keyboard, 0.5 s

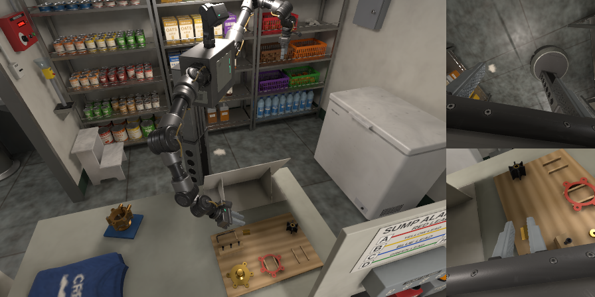R 49 912 614, 79 61 7, 9 0 -100, 22. L 405 542 1686, 0 100 0, -38 0 -93, 110. Base. Camera 1023, -2 63 78, 100 4 0

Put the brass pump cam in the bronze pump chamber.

R> d5 f14
